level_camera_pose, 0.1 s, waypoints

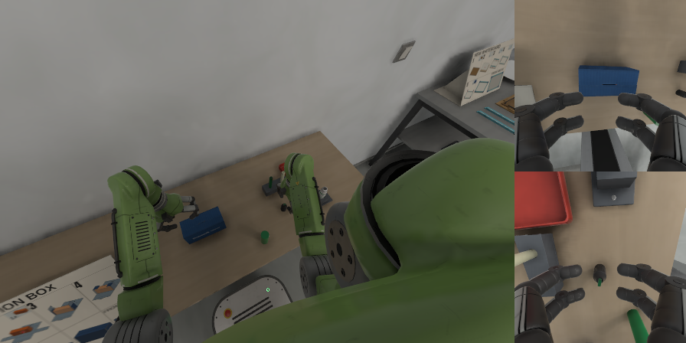R 131 755 362, 0 100 0, 42 0 -91, 44, tips 18 -30 131, 18 30 131, -18 30 130, -18 -30 130. L -249 643 249, 15 99 8, 88 -17 44, 43, tips 18 30 131, 18 -29 130, -18 -30 130, -18 30 130. Base. Camera 820, 0 83 56, 100 0 0
R533689341500600500542500409044t500500500i500500500m500500500r500500500 L438661312515599508588483544043t500500500i500500500m500500500r500500500 B500500500

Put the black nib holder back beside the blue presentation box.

R533694341500600501541500409044 L438661312515599508588483544045i500501500
